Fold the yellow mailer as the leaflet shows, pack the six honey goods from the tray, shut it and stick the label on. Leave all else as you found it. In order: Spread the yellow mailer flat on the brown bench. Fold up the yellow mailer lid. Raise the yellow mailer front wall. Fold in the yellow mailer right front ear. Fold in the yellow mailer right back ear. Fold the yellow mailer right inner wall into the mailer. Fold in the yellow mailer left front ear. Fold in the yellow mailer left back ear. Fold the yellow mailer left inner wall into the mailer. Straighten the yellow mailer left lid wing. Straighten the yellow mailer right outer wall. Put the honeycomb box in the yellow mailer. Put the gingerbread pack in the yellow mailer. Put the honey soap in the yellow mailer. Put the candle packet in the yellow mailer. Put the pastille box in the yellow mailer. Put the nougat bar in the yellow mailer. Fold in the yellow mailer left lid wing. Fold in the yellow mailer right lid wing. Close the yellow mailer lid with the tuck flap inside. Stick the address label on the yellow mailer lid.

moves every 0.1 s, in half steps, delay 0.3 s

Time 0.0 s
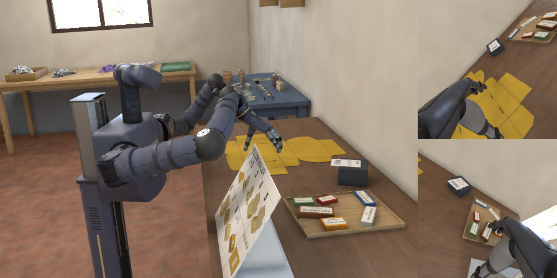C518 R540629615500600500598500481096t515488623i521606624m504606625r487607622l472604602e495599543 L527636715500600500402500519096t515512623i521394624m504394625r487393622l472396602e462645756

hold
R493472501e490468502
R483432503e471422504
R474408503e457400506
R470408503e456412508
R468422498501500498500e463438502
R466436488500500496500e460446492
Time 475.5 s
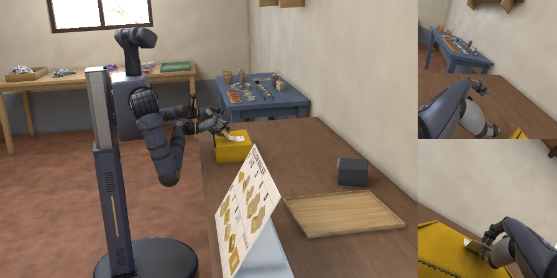C518 R511656756578563507563422497014t515532624i523560625m507561625r490540566l479539560e446678679 L510651810587543475467512406067t515494624i523414625m506410625r490460566l479461559e397651845

L524498456508530511500t500496500i500505500m500505500
L524498456508530511500t500496500i500505500m500505500
L523496458510532512500t500496500i500505500m500505500
L522498459510532512500t500496500i500505500m500505500
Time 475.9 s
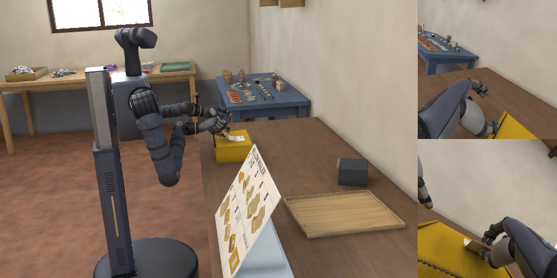C518 R511656756578563507563422497014t515532624i523560625m507561625r490540566l479539560e446678679 L516651800576551460446515417054t515488624i523421625m506416625r490460566l479461559e405648849

L520498459508530511500t500496500i500505500m500505500
L521498457508530511500t500496500i500505500m500505500
L519498456510530512500t500496500i500505500m500505500
L517500460510530512500t500496500i500505500m500505500e545474508
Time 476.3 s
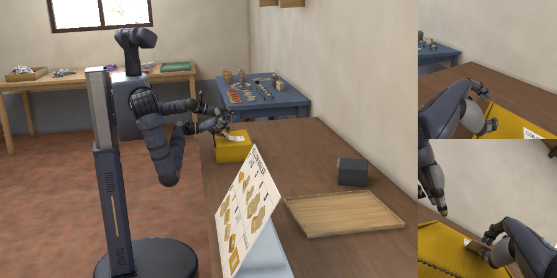C518 R511656756578563507563422497014t515532624i523560625m507561625r490540566l479539560e446678679 L520651791561560448427515433044t515483624i523427625m506422625r490460566l479461559e413644851

Rt498499501 L516500459508530511500t500496500i500505500m500505500e546474507
L516500459509530509500t500496500i500505500m500505500
L516502459511530510500t500496500i500505500m500505500
Rt500501500 L514504458510530512500t500496500i500505500m500505500
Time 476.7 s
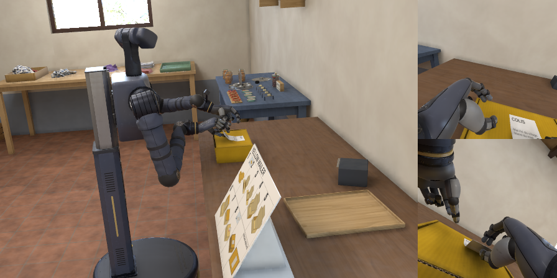C518 R511656756578563507563422497014t515531624i523560625m507561625r490540566l479539560e446678679 L523651781543568441413513452033t515478624i523433625m506428625r490460566l479461559e423639852

Rt501502499 L512506457508530511500t500496500i500505500m500505500
R499500502 L512508457508530511500t500496500i500505500m500505500
L511510459508530511500t500496500i500505500m500505500
Rt501501500 L508510460509526509500t500496500m500505500
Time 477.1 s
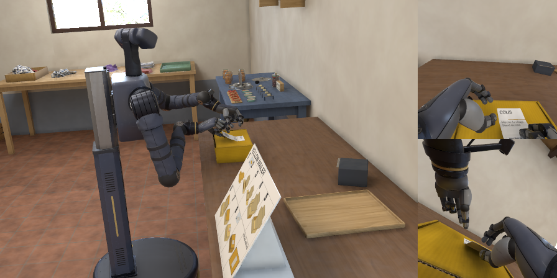C518 R511656755578563507563422497013t514532625i523560625m507561625r490540566l479539560e446678679 L526653771521576439403508477021t515473624i523440625m506435625r490460566l479461559e433636850

L505512462507520508500t500496500m500505500
L503518470503512504500t500496500m500505500
L502524479t500496500
L501522485500500500500t500495500
